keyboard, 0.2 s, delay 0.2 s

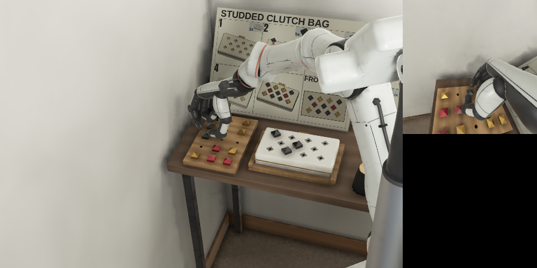R -74 1004 1176, -24 94 -25, -65 4 76, 12, tips 24 43 155, 25 91 156, 8 61 105, -14 57 94, -30 56 85. Camera 1026, -6 65 76, 100 9 0

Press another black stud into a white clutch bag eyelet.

> a2 f9 w4
